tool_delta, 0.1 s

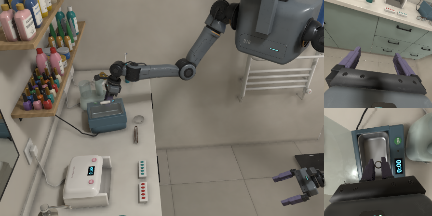R -301 921 1268, -36 93 -12, -32 0 95, 22. L 456 947 716, -85 52 2, -2 -8 100, 94. Base. Camera 1920, 0 60 80, 100 1 0

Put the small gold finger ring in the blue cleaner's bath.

R500500503500500500492 L500500500 B500500500
